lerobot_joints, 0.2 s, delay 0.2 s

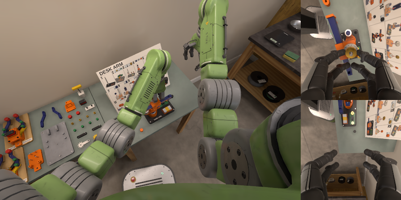R joints 14 13 79 22 118 149 85, 567 -325 338, 0 -1 -100, 94 33 0, 66, tips 19 -41 146, 18 41 147, -18 41 146, -18 -41 146. L joints -39 14 42 54 125 142 -13, 477 -118 223, 1 0 -100, 100 7 1, 25, tips 18 20 147, 18 -20 147, -18 -9 144, -18 8 144. Torso joints 842. Base. Camera 100 -15 871, 48 -9 -87, -19 -98 0
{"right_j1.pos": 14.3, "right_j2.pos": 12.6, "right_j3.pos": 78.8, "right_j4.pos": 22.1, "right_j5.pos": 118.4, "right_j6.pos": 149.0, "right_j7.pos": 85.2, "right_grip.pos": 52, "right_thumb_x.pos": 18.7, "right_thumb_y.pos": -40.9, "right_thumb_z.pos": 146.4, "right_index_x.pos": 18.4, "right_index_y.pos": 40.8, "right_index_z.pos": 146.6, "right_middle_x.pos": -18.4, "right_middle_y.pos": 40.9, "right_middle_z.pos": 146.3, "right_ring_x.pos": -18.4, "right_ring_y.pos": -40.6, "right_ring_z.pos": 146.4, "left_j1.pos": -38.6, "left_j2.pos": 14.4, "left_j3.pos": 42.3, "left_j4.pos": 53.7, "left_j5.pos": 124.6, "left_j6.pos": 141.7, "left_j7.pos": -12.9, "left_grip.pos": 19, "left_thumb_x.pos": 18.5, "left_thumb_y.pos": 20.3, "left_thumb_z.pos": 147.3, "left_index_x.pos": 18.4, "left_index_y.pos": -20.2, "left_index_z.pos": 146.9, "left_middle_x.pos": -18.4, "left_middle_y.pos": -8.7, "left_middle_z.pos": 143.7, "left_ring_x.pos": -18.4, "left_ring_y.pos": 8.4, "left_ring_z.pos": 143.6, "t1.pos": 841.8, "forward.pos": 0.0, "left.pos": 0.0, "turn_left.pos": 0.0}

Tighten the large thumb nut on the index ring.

{"right_j1.pos": 14.3, "right_j2.pos": 12.5, "right_j3.pos": 78.9, "right_j4.pos": 22.1, "right_j5.pos": 118.4, "right_j6.pos": 149.0, "right_j7.pos": 85.2, "right_grip.pos": 53, "right_thumb_x.pos": 18.8, "right_thumb_y.pos": -40.7, "right_thumb_z.pos": 146.4, "right_index_x.pos": 18.4, "right_index_y.pos": 41.1, "right_index_z.pos": 146.6, "right_middle_x.pos": -18.4, "right_middle_y.pos": 41.2, "right_middle_z.pos": 146.3, "right_ring_x.pos": -18.4, "right_ring_y.pos": -40.8, "right_ring_z.pos": 146.4, "left_j1.pos": -39.0, "left_j2.pos": 6.5, "left_j3.pos": 54.6, "left_j4.pos": 47.9, "left_j5.pos": 127.1, "left_j6.pos": 139.0, "left_j7.pos": -64.8, "left_grip.pos": 8, "left_thumb_x.pos": 18.5, "left_thumb_y.pos": 13.7, "left_thumb_z.pos": 145.4, "left_index_x.pos": 18.4, "left_index_y.pos": -12.8, "left_index_z.pos": 144.9, "left_middle_x.pos": -18.4, "left_middle_y.pos": -12.1, "left_middle_z.pos": 144.8, "left_ring_x.pos": -18.4, "left_ring_y.pos": 11.8, "left_ring_z.pos": 144.8, "t1.pos": 841.8, "forward.pos": 0.0, "left.pos": 0.1, "turn_left.pos": 0.0}
